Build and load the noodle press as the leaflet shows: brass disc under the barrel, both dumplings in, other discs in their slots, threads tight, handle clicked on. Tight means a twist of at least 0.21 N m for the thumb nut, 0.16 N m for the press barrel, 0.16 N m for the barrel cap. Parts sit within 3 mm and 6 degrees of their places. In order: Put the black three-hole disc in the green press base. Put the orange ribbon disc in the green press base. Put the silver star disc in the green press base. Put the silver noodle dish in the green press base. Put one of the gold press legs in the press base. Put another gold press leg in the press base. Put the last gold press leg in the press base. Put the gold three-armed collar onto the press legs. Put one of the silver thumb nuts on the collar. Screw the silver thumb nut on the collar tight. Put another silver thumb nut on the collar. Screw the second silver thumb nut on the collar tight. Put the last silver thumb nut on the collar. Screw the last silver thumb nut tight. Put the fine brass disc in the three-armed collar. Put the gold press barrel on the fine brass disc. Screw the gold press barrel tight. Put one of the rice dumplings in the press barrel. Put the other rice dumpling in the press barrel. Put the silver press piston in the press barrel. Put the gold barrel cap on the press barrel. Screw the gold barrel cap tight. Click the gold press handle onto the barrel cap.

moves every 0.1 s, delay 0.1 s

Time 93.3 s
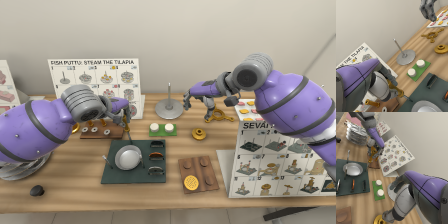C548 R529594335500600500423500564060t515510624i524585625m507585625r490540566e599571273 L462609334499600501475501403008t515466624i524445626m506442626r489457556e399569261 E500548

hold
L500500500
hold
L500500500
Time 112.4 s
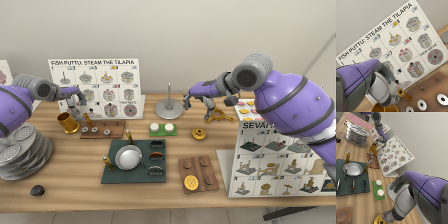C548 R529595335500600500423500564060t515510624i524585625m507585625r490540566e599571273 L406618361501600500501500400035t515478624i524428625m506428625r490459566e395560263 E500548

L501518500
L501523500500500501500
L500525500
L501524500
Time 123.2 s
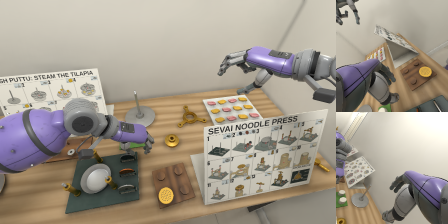C548 R549562335462587532434450556060t515510624i524585625m507585625r490540566e616563250 L479613307500600500404500473029t515475624i523431626m506431625r490460566e393565255 E500548

L502500501 B529463444
B528464446
B526468451
B523472456
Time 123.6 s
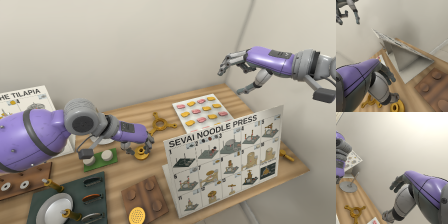C548 R549562335461586532434450556060t515510624i524585625m507585625r490540566e618563249 L479613307500600500404500473029t515475624i523431626m506431625r490460566e395565259 E500548

B518477465
B514483473
B508490484
hold
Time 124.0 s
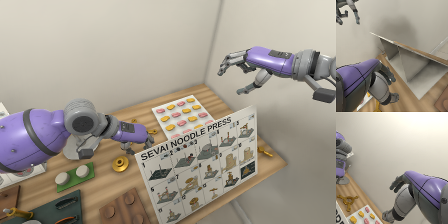C548 R549563335461586532434450556060t515510624i524585625m507585625r490540566e617563249 L479613307500600500404500473029t515475624i523431626m506431625r490460566e394565258 E500548

hold
hold
hold
hold
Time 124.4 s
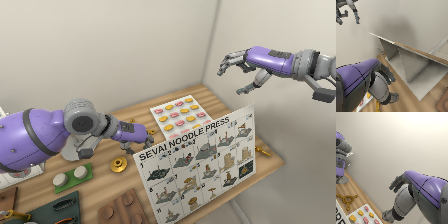C548 R549562335461587532434450556060t515510624i524585625m507585625r490540566e619563250 L479613307500600500404500473029t515475624i523431626m506431625r490460566e396565260 E500548

hold
hold
hold
L498503508500495500500
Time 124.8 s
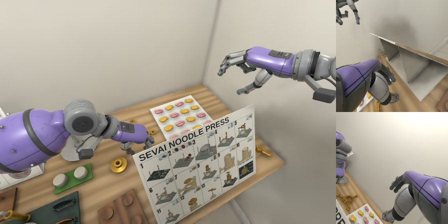C548 R549562335461587532434450556060t515510624i524585625m507585625r490540566e618563250 L479613307500600500404500473029t515475624i523431626m506431625r490460566e395565259 E500548

L496507518500490499500
L494512529501484499500
L493515536501479499500
L491517541502475499500
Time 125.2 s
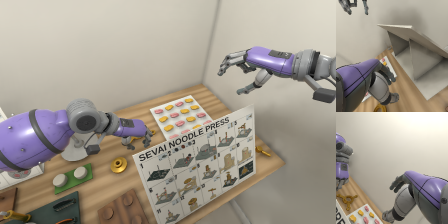C548 R549562335461587532434450556060t515510624i524585625m507585625r490540566e618563250 L477618318501600501412501453029t515475624i523431626m506431625r490460566e398568260 E500548

L490518545502474499500
L490518547502473499500
L491519548502472499500
L491519547502472499500
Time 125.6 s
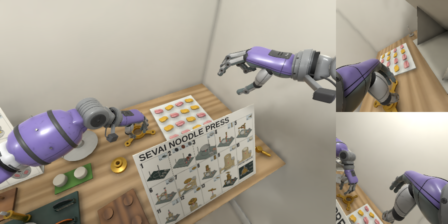C548 R549562335461587532434450556060t515510624i524585625m507585625r490540566e618563250 L473624334502600503432503427029t515475624i523431626m506431625r490460566e402573262 E500548

L491518547502473499500
L491517542502476499500
L492514537502479499500
L494511528502483500500
